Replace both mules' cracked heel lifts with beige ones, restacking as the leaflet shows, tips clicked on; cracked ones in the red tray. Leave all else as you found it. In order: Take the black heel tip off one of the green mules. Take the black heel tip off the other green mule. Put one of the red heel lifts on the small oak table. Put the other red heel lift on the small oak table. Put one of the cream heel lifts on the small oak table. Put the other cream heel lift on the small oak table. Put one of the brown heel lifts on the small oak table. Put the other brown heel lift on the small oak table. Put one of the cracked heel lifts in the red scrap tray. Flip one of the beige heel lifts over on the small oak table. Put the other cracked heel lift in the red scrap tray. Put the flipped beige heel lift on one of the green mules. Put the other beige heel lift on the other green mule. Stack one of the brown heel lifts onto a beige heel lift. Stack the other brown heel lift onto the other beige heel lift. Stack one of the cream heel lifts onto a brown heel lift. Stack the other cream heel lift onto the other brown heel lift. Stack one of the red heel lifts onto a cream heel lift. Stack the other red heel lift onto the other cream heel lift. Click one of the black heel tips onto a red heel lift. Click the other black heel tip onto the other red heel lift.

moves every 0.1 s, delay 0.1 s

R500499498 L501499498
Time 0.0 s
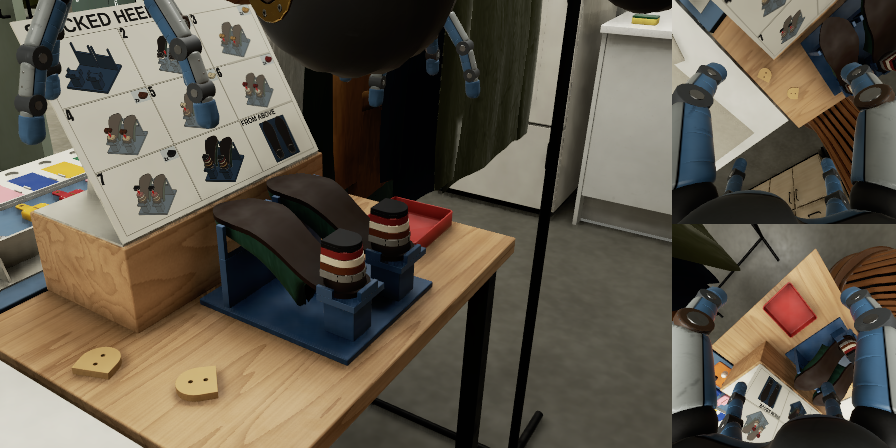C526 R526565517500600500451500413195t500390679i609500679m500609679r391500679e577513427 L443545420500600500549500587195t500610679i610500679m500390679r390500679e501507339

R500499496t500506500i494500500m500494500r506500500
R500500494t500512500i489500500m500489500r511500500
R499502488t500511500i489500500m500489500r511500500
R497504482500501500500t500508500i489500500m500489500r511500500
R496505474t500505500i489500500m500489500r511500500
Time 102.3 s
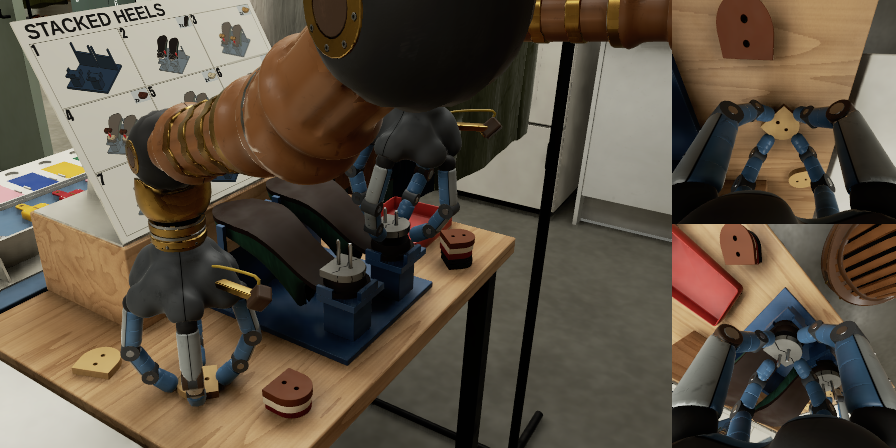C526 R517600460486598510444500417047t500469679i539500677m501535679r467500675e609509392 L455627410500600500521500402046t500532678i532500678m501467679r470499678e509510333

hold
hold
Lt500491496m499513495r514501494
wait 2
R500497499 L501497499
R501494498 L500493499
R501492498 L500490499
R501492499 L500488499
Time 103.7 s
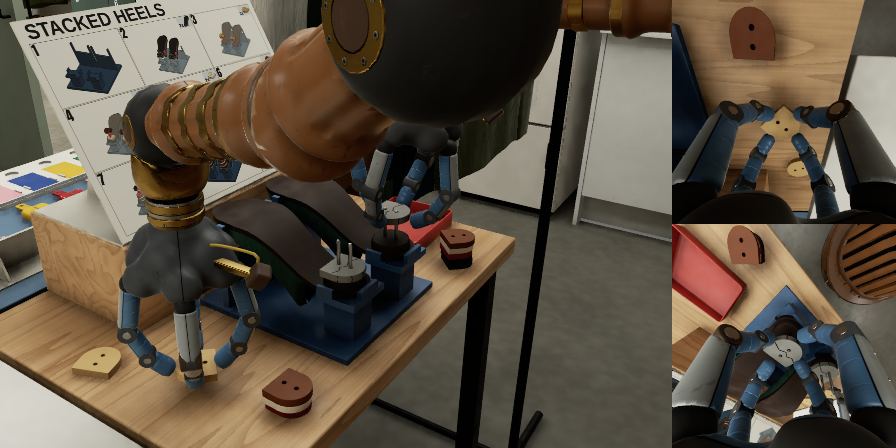C526 R517595460485598510444500417047t500469678i539500677m500535680r467500675e610509391 L455620409500600500522500403046t500532678i532500678m501467679r470500678e511511330

R500491499 L503492496500484500500
R500491499 L503492495500483500500
R501492499 L503491495500482500500
R501492499 L503491495500482500500
R501492500 L503492496500482500500
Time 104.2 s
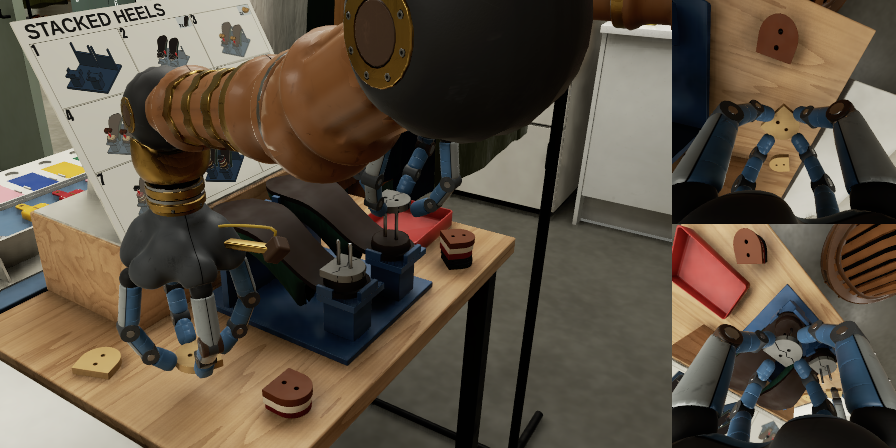C526 R517590460486598510444500417047t500469678i539500677m501536680r467500675e610509391 L457615408500600500550500414046t500532678i532500678m501467679r470500678e514512327

R501493500 L503492495500482500500
R501494501 L503492495500483500500
R501494503500501499500 L502492496500483500500
R502495506500503499500 L503492495500482500500
R503497513500507499500 L503491495500482500500i488499496r513500495
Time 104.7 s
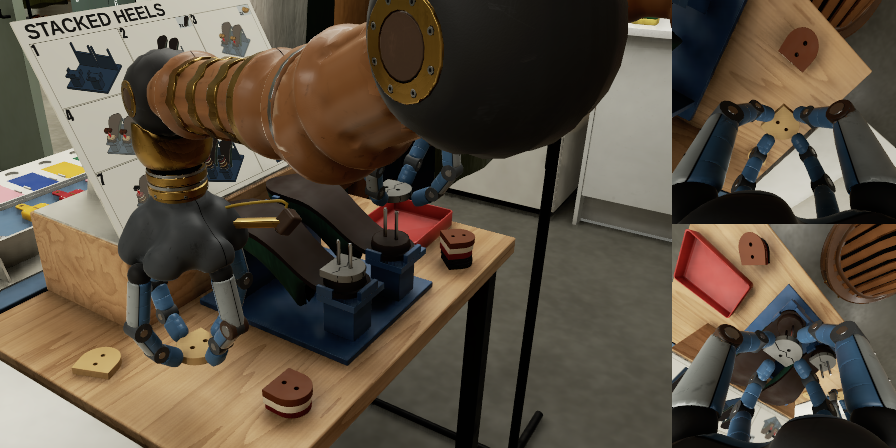C526 R517587461486599510443500418047t500469678i539500677m501536680r467500675e610509391 L458611406500600500577500436046t500532678i532500678m501467679r470500678e516513324

R505500521500510499500 L503492495500482500500
R507501529500512498500 L503492496500483500500
R508502534500515497500 L503492496500483500500
R508502538500517497500 L503491496500482500500
R508502539500517497500 L503492496500482500500t500498500i495501497m499505498r505500498
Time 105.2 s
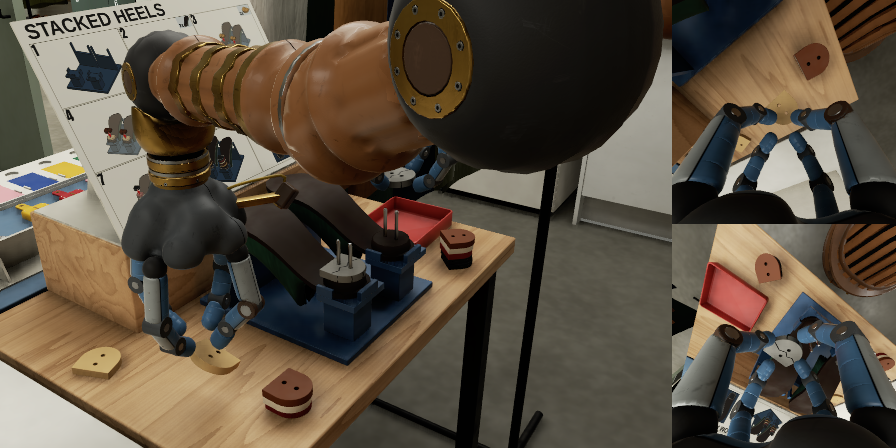C526 R520587475492599512428502431047t500469678i539500677m501536680r467500675e603511396 L459606404500600500594500466029t500525675i524499676m501476675r479500675e518513320

R500499497500499500500 L501500499500501500500t500506504i506501504m500493505r493500505
Lt500504504i504501505m500495505r495500505
Lt500501503m500497504r497500504
Lt500497501i498500501m500503501r502500501
Lt500495500i495500500m500504500r504500500
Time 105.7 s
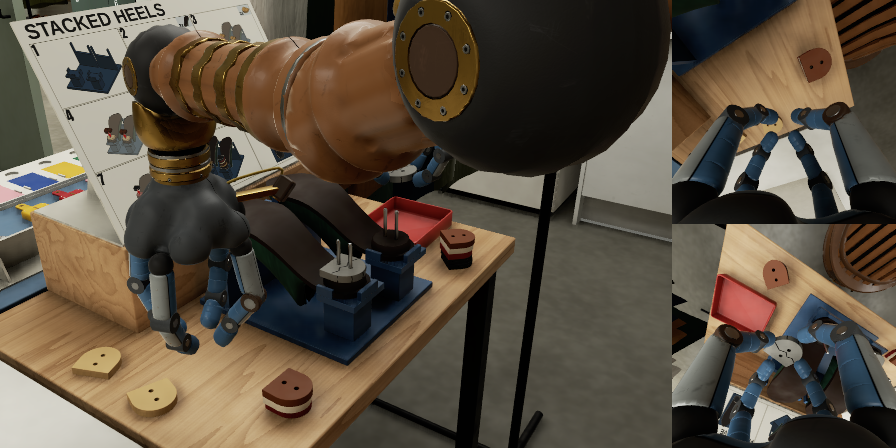C526 R521587479494599512424503436047t500469678i539500677m501536680r466500675e601512398 L460605403500600500596500472034t500527679i525500679m500474679r477500679e519513320

Lt500495500i495500500m500505500r505500500
Lt500495500i495500500m500505500r505500500
Lt500495500i495500500m500505500r505500500
Lt500495500i494500500m500505500r505500500
Lt500495500i494500500m500505500r505500500
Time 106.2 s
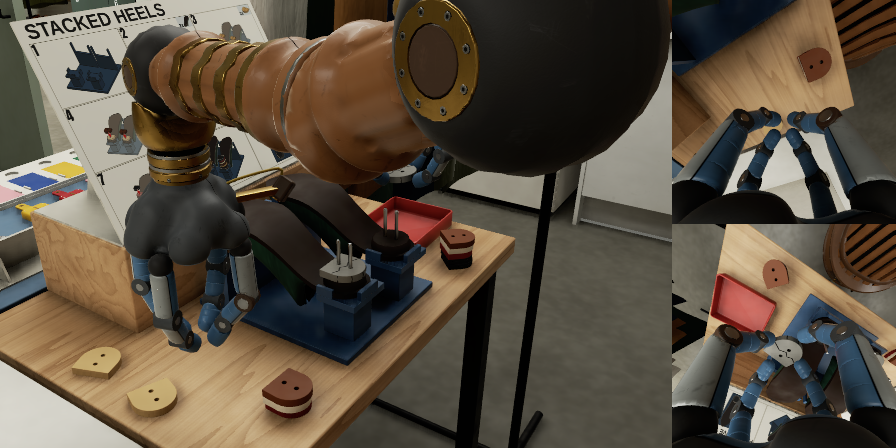C526 R521588479494599512424503435047t500469678i539500677m501536680r466500675e601512398 L459606403500600500596500472019t500519679i519500679m500481679r483500679e518513320

Lt500495500i494500500m500505500r505500500
R501499499 L500499499t500495500i494500500m500506500r506500500
Lt500495500i494500500m500506500r506500500
Lt500494500i493500499m500506499r506500499
R501499500500501500500 L500500499500499500500t500503499i504500498m500498498r495500498
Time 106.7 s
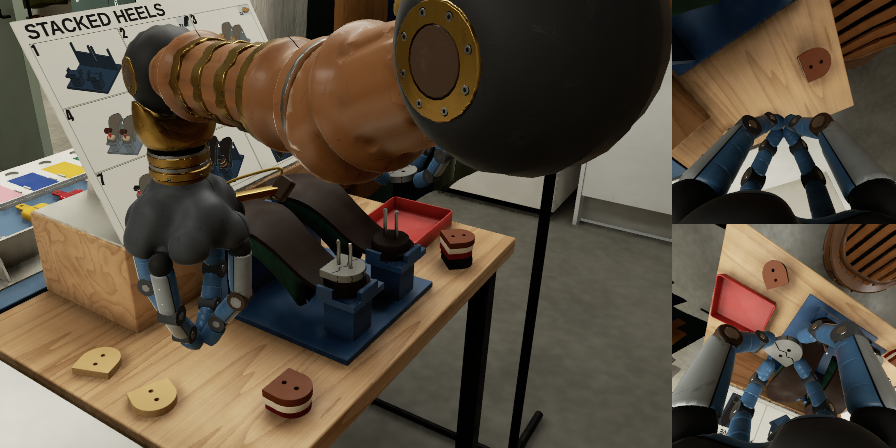C526 R521588479493599512424503435047t500469678i539500677m501536680r466500675e601512398 L459605403500600500596500472007t500513680i512500681m500487680r489500680e518513320

R501500503500502500500 L499500499500496500500t500512501i510500498m500491499r486500501
R502501508500504500500 L497500499500493500500t500513500i520500502m500486499r483500500
R504501514500506499500 L494501499500489500500t500517500i519500500m500482500r482500500
R506502520500509498500 L492502499501485500500t500517499i518500500m500482500r483500499
R506502528500512498500 L491502499501483500500t500514498i514500498m500484500r485500499
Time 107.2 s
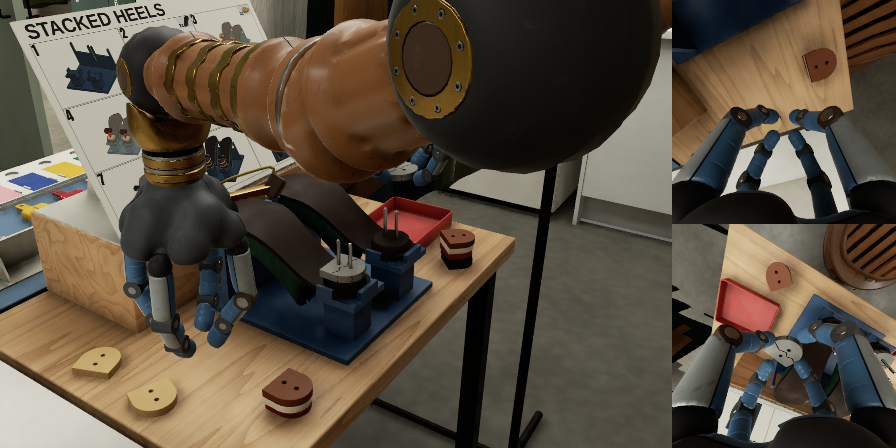C526 R522588483495599512420503440047t500469678i539500677m501536680r466500675e599512400 L458606403500600499599500483032t500527680i527500681m500475679r474500680e517513321

R507503533500514498500 L491502499500482500500t500508499m500490500
R508504536500516497500 L491502500500482500500i505500500
R509506537500517497500 L491502500500482501500
R508508535501517497500 L492502499500483501500
R507513530501514497500 L492501498500483500500
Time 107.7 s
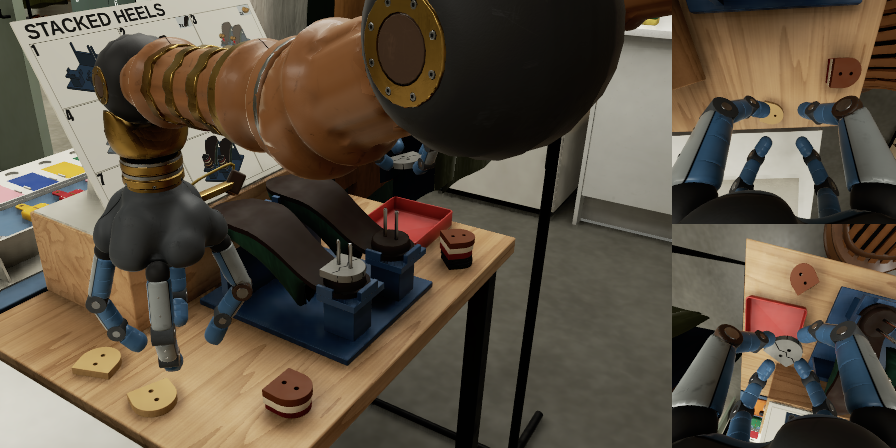C526 R526591502503599512407507465047t500469678i539500677m501536680r466500675e588514411 L452608403500600500598500517062t500541679i541500679m500460679r459500679e515513323

R506518524501508498500 L491501499501482500500
R505523518501504500500 L491502499501482500500
R504528513 L491503498500483500500
R504530509 L492505498500485500500
R503527505 L494509498500491500500
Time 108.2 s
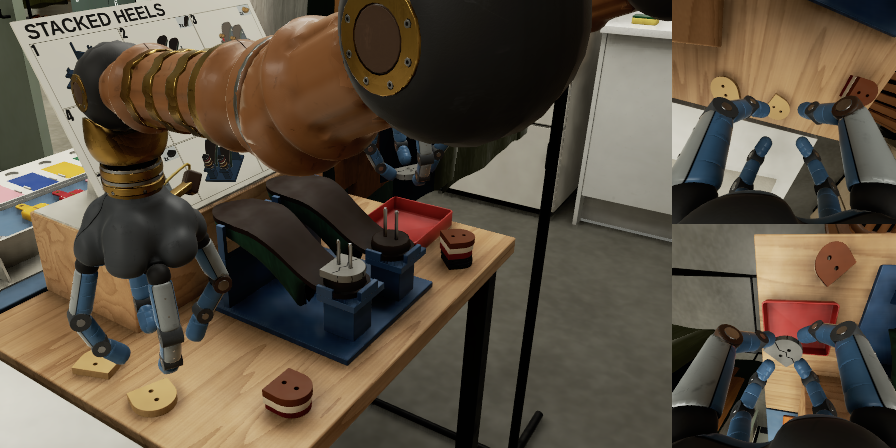C526 R529603515508599511403510479047t500469678i539500677m501536680r466500675e580514421 L447609403500600500587500549062t500541679i541500679m500459679r459500679e513512326

R502522503 L496511499500496501500
R501515501 L497513499
R501511500 L498514498
R501510500 L498511498
R501509499500500500500 L499506499
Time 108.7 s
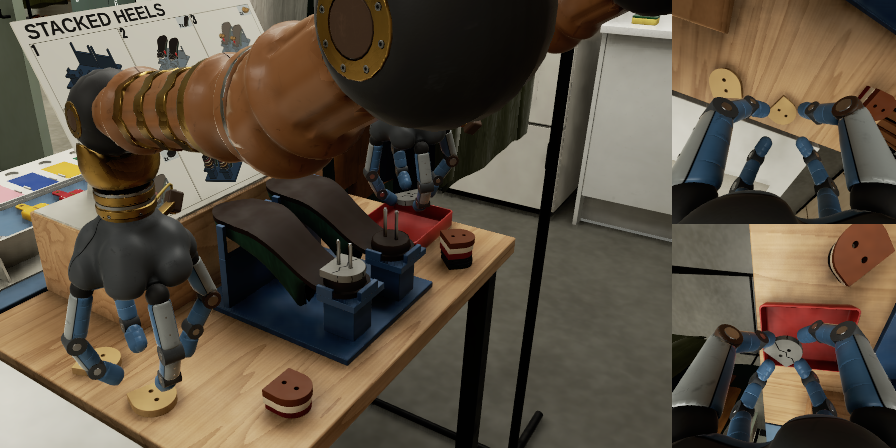C526 R530615518507599512403510479047t500469678i539500677m501536680r466500675e578513425 L445616403500600499582501557062t500541679i541500679m500459679r459500679e510511329

R500508499 L499502499
R500509498 L500500499
R500509499
R500509499
R501507499
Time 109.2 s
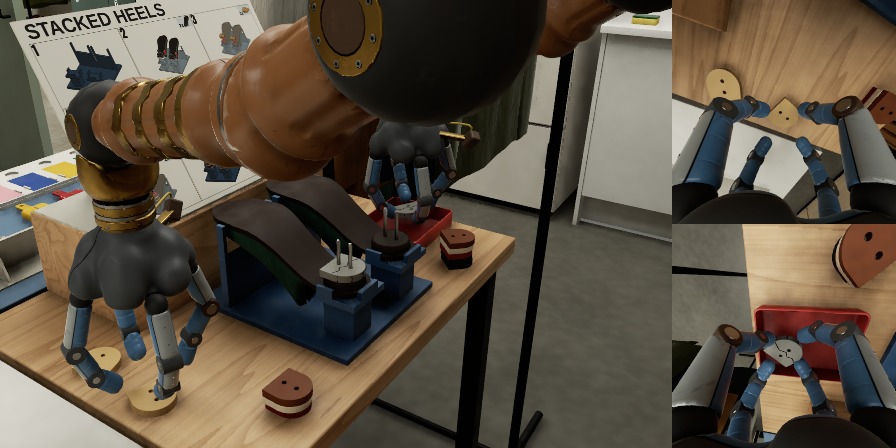C526 R530621518507599511403510479047t500469678i539500677m501536680r466500675e576513427 L444618403500600500582501557062t500541679i541500679m500459679r459500679e509511330

R501505499
hold
hold
hold
hold
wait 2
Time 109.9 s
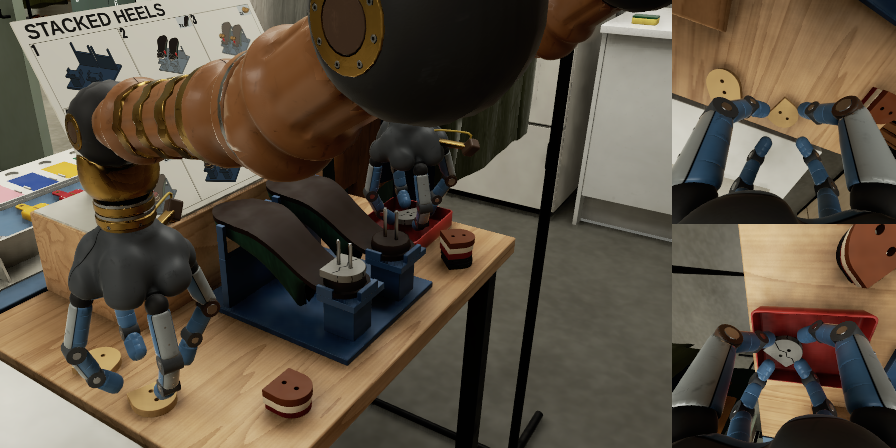C526 R530624518507599512403510479047t500469678i539500677m501536680r466500675e576513428 L444618403499600500582501557062t500541679i541500679m500459679r459500679e509511330

Rt500507497m500491497r496500501
Rt500503499m500496499r498500501
Rt500499500m500501500r501500500
Ri501500500r501500500
Rt500498500i503500500m500501500r499500500
Rt500498500m500502500r498500500
Ri501500500r500500499
Rt500496500i499500500m500503499r500500501
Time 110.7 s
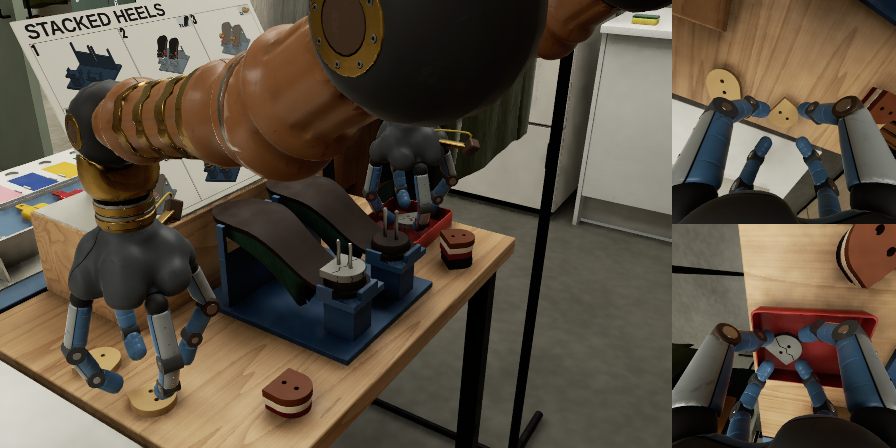C526 R530624518507599512403510479052t500466679i541500677m501538680r464500676e576513428 L444618403499600500582501557062t500541679i541500679m500459679r459500679e509511330

Rt500495500i499500501m499501499r498500502
Ri498500501r498500503
Ri498500501r498500502
R500496498
R501492499r499500501
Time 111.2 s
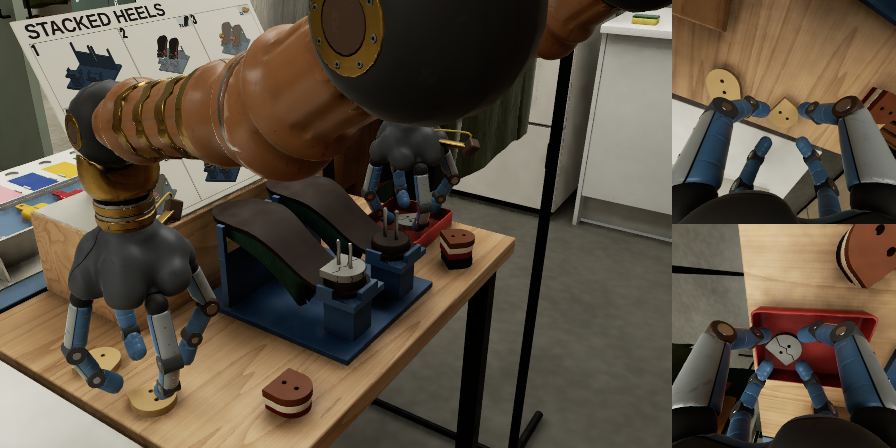C526 R530624518507599512403510479059t500461679i539500678m500540679r462500678e576513428 L444618403499600500582501557062t500541679i541500679m500459679r459500679e509511330

R501486499
R500481499
R499478496500499500500
R499478494500497500500
R499476489499494501500
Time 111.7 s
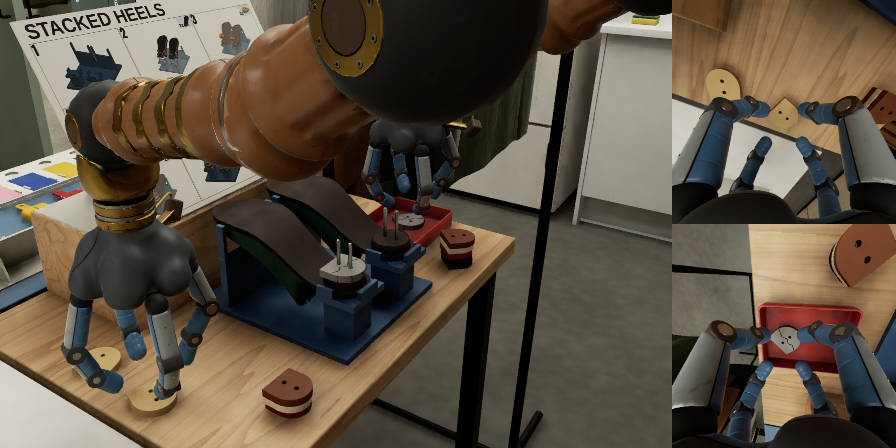C526 R530613517507599512403510477059t500461679i539500678m500540679r461500679e579514424 L444618403500600500582501557062t500541679i541500679m500459679r459500679e509511330

R497472483498490503500
R496467478497487503500
R495463474496485504500
R494463471496483504500
R493466469496483504500
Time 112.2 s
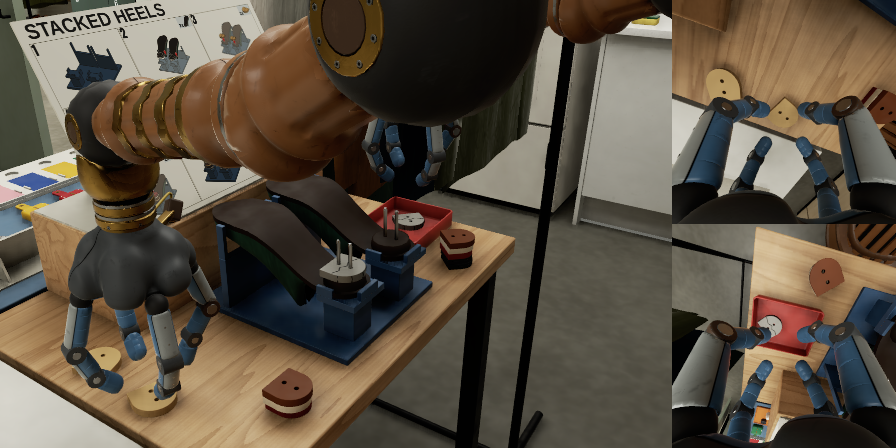C526 R527597506499600508410503456059t500461679i539500678m500540679r461500679e585514415 L444618403500600500582501557062t500541679i541500679m500459679r459500679e509511330

R491472466497485503500
R488480462499488502500
R485488458500491502500
R483495454501492502500
R482498452501492501500e513497481
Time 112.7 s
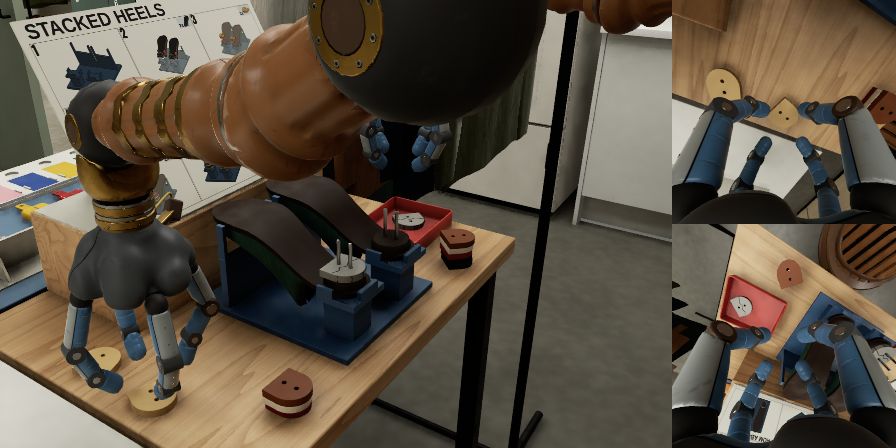C526 R521586486493600506423498436059t500461679i539500678m500540679r461500679e594513405 L444618403500600500582501557062t500541679i541500679m500459679r459500679e509511330

R482498452501492501500
R482498453502492502500
R481498454502492502500
R482499454501492501500
R483499454501492501500
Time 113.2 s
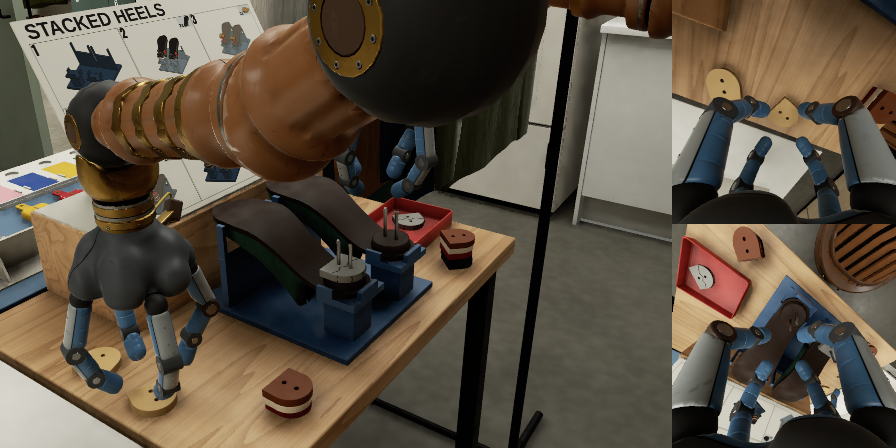C526 R510585460490599508434499425059t500461679i539500678m500540679r461500679e603511396 L444618403500600500582501557062t500541679i541500679m500459679r459500679e509511330

R484498456501493502500
R486499461501494502500
R488502469501495501500
R491505477501497501500
R494510485
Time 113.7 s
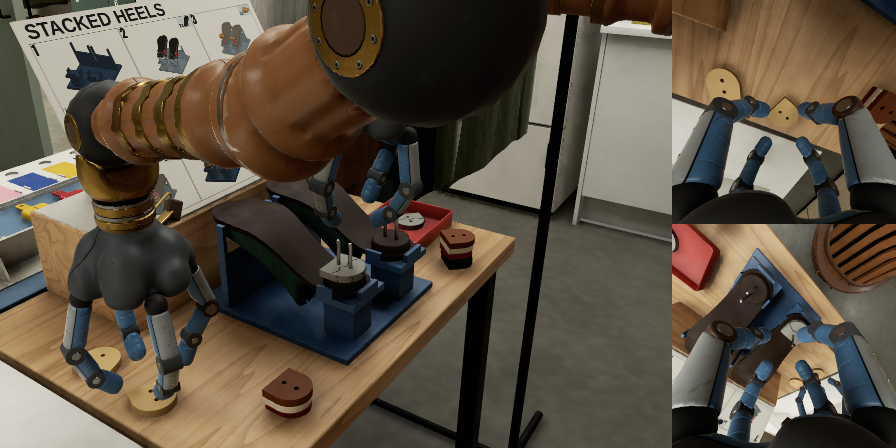C526 R502585440487599510443500418059t500461679i539500678m500540679r461500679e608510393 L444618403499600500582501557062t500541679i541500679m500459679r459500679e509511330

R496515492e496500499
R498517496
R501517499
R501517500
R501517500
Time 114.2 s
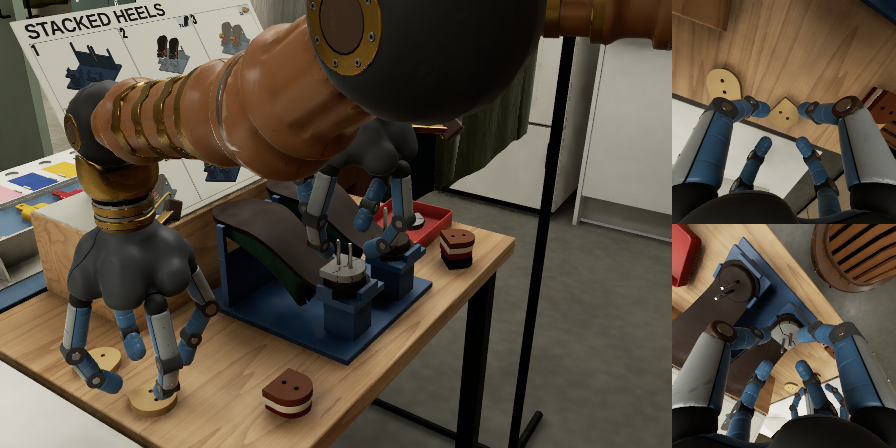C526 R500594437486599509443500418059t500461679i539500678m500540679r461500679e607510393 L444618403499600500582501557062t500541679i541500679m500459679r459500679e509511330

R501514499
R501509499
R500504499
R501501499
hold
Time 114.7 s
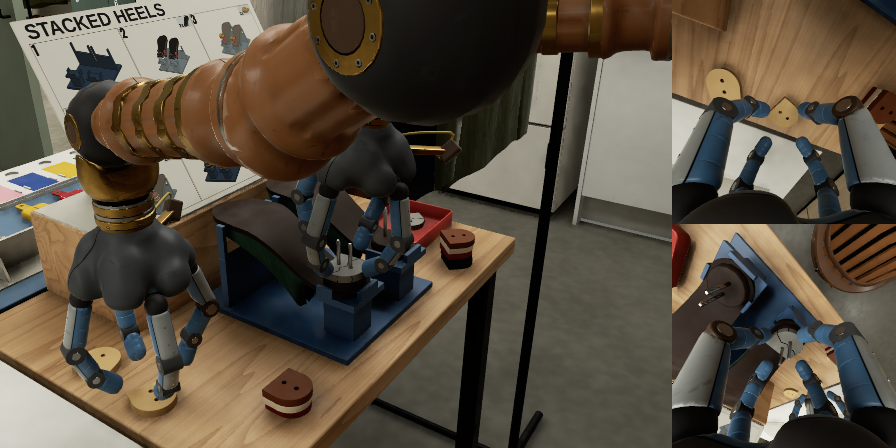C526 R500600437486599509443500418059t500461679i539500678m500540679r461500679e606510394 L444618403500600500582501557062t500541679i541500679m500459679r459500679e509511330

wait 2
R501501499
R501503499
R501504499
R501504498
R501504498
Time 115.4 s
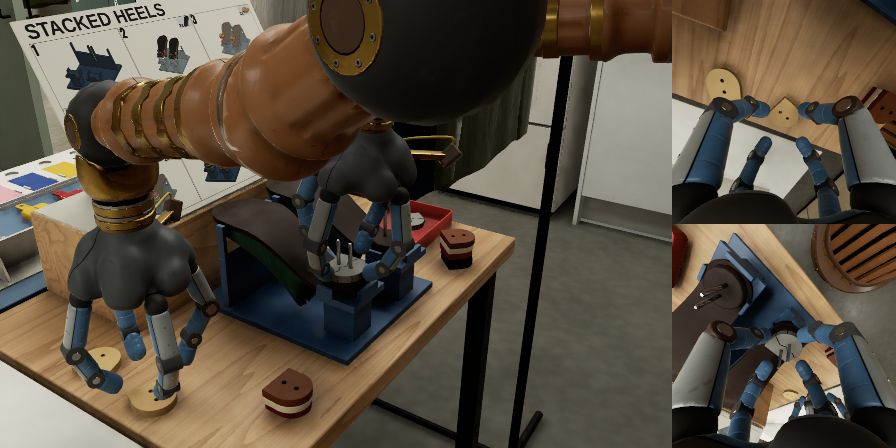C526 R500601436486599509443500418059t500461679i539500678m500540679r461500679e606510394 L444618403500600500582501557062t500541679i541500679m500459679r459500679e509511330

R502505499
R502504499
R501503499
hold
R501500499
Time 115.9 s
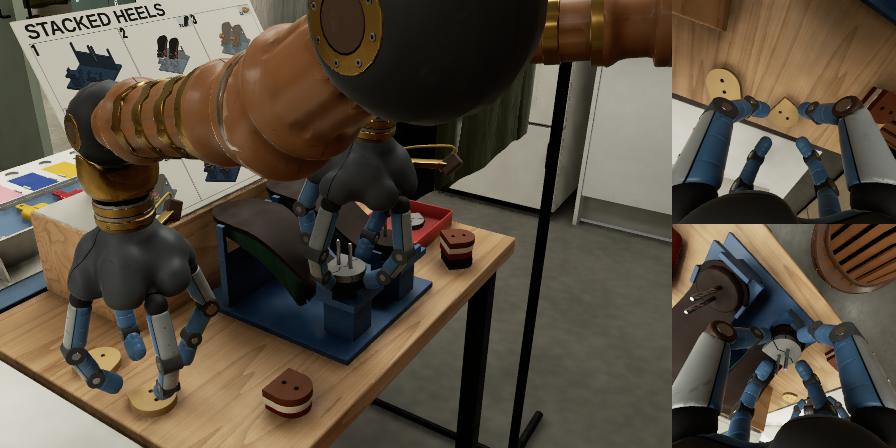C526 R500604436486599509443500418059t500461679i539500678m500540679r461500679e606510394 L444618403500600500582501557062t500541679i541500679m500459679r459500679e509511330

hold
hold
Ri501500501
hold
hold
Rt500504501i501500500m500497501
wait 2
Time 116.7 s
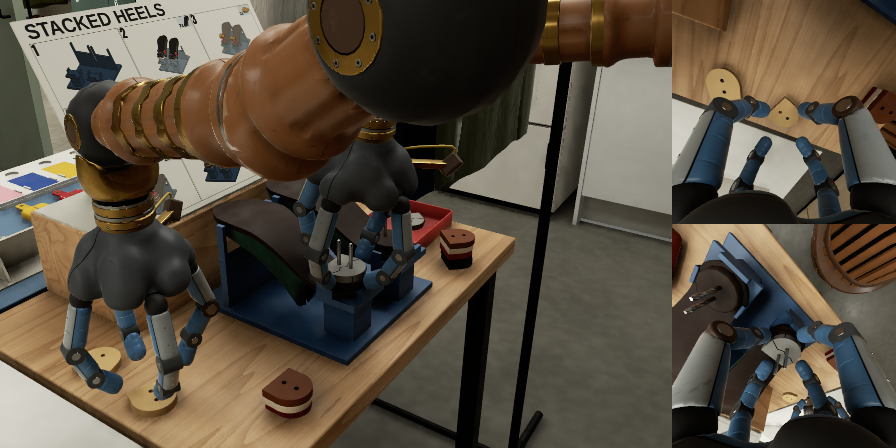C526 R501604436486599509443500418058t500462679i539500679m500539680r461500679e606510394 L444618403500600500582501557062t500541679i541500679m500459679r459500679e509511330

Rt500504501m500497501
hold
Rt500504500m500497500
Rt500505500m500497500
hold
hold
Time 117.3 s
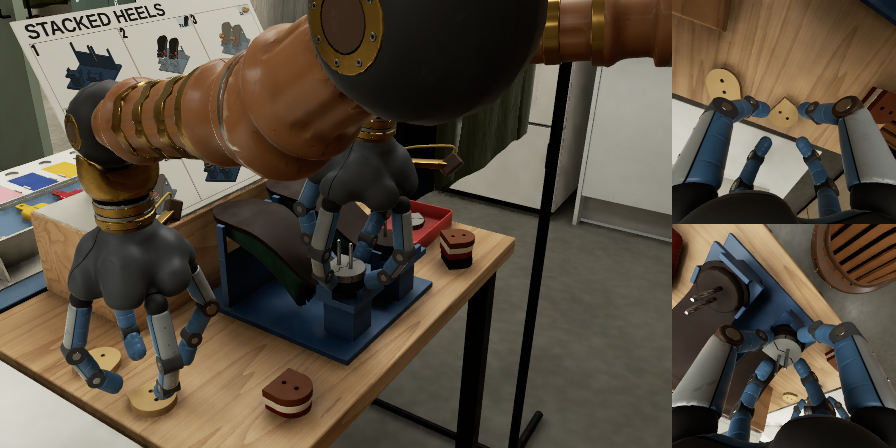C526 R501604436486599510443500418049t500467681i539500679m500536681r461500679e606510394 L444618403499600500582501557062t500541679i541500679m500459679r459500679e509511330

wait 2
Rt500504499
hold
R500499499
R500497499
R500496499
R500495499
R500495499
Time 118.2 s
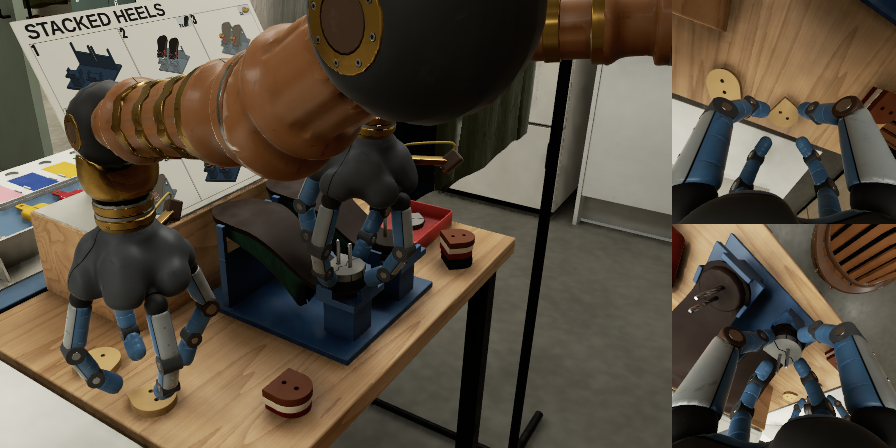C526 R501603436486599509443500418049t500468682i539500679m500536682r461500679e606510394 L444618403500600500582501557062t500541679i541500679m500459679r459500679e509511330

R501495499
R501495499
R500495499
hold
Rt500504499
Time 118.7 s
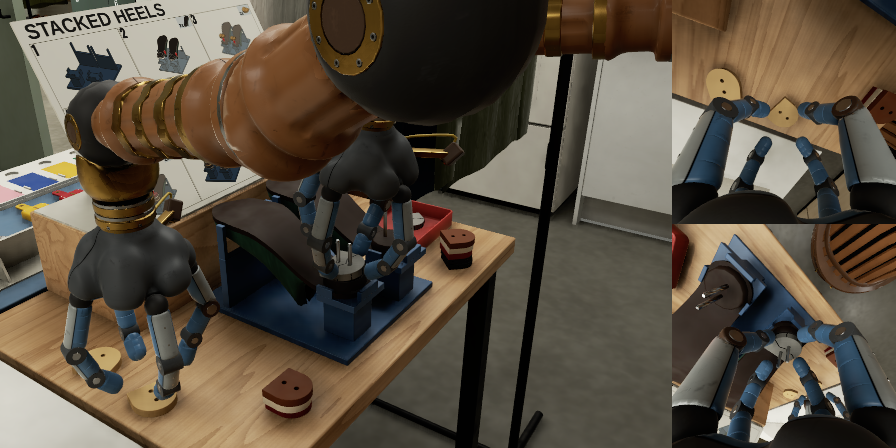C526 R501600436486599509443500418045t500469682i539500679m500534681r461500679e606510394 L444618403500600500582501557062t500541679i541500679m500459679r459500679e509511330

hold
Rt500504500
hold
hold
hold
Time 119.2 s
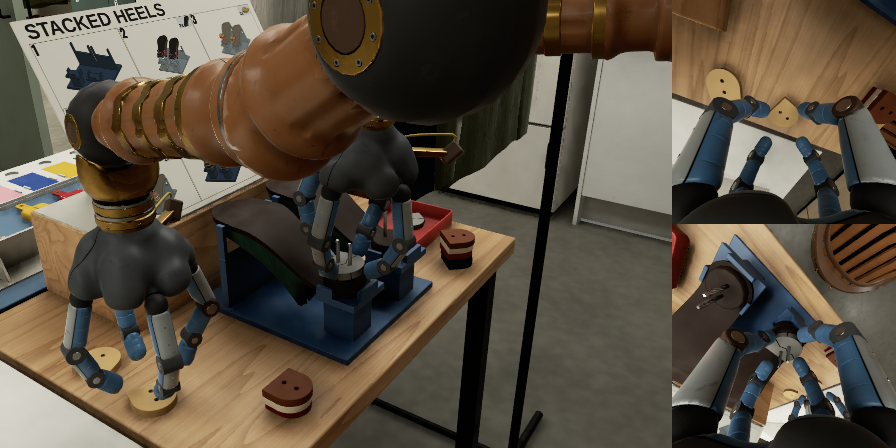C526 R501600436486599510443500418044t500469683i539500679m500534681r461500679e606510394 L444618403499600500582501557062t500541679i541500679m500459679r459500679e509511330

Rt500502497i493500500m500496498r507500500
Rt500495495i496500500m500501498r504500500
Rt500489495i501500500m500507498r498500500
Rt500488496m500508499r496500500
R501501500t500495500
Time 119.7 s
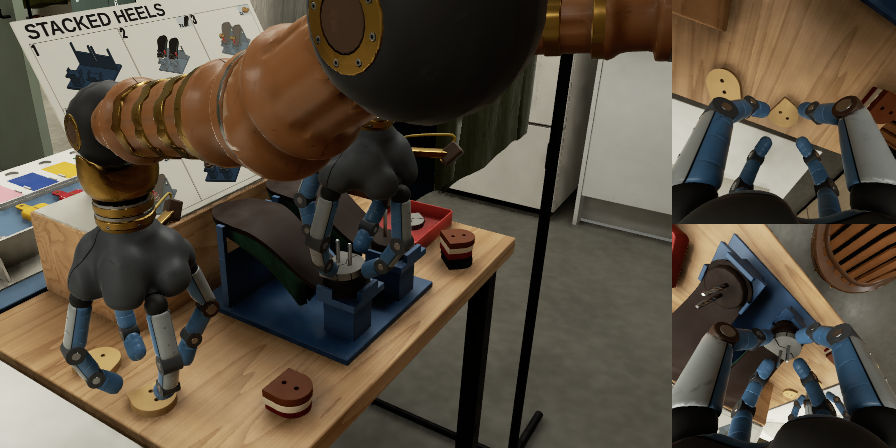C526 R500600436486599509443500418054t500462678i537500679m500536679r463500679e606510394 L444618403500600500582501557062t500541679i541500679m500459679r459500679e509511330

R501503500t500501501
R501505500
R501505499
R500505499
R500504499
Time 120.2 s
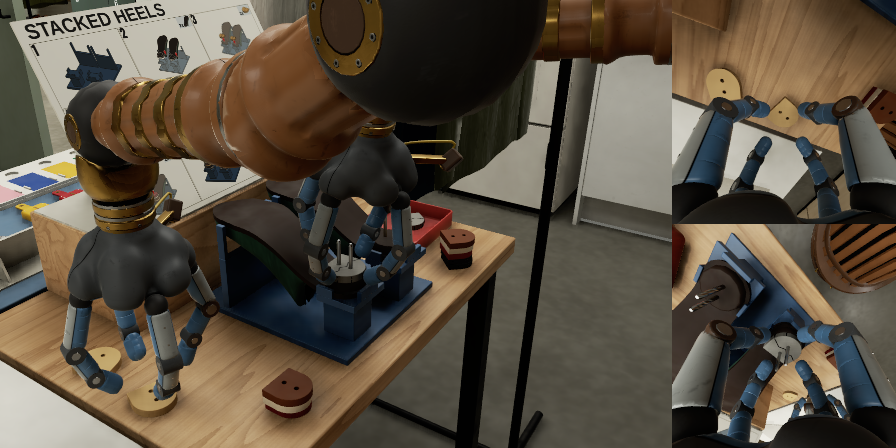C526 R500603436486599509443500418059t500461678i539500679m500539679r461500679e606510394 L444618403500600500582501557062t500541679i541500679m500459679r459500679e509511330

hold
R501500500
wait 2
R501499499
hold
Rt500501501i497500500m500498500r504500500
Rt500504501i495500500m500495500r506500500
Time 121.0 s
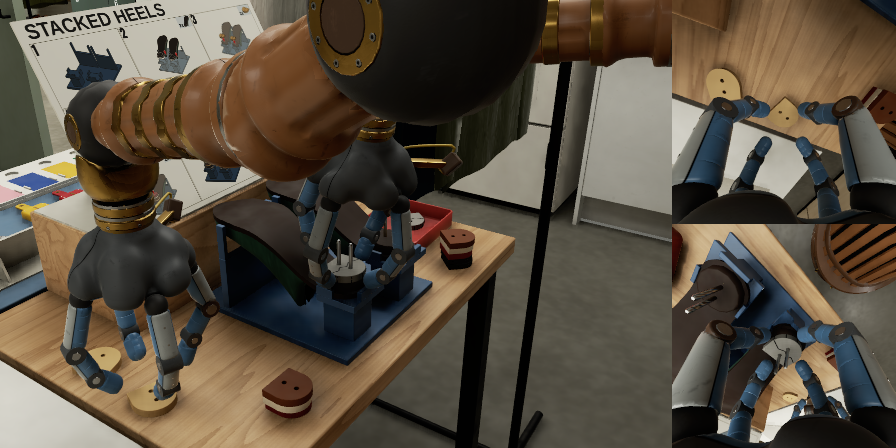C526 R500604436486599509443500418059t500461678i539500679m500539679r461500679e606510395 L444618403500600500582501557062t500541679i541500679m500459679r459500679e509511330

R501500499t500504500i495500500
Rt500506500i501500500m500495500r506500500
R500500500t500505500m500495500r506500500
Rt500501500m500499500r506500500
Rt500502499i497500499m500498499r502500499
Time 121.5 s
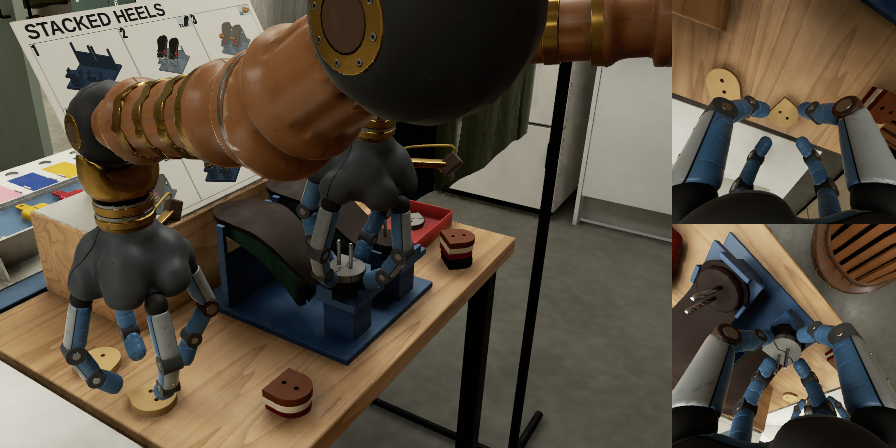C526 R500604436486599509443500418049t500466680i539500679m500535679r469500680e606510395 L444618403499600500582501557062t500541679i541500679m500459679r459500679e509511330

Rt500506497i491500497m499493497r506500496
Rt500510496i486500495m499488495r511500494
Rt500511496i485500495m499485494r513500494
Rt500510496i486500495
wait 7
Ri503500500m500491497r497500500
hold
hold
Ri502500500r497500500
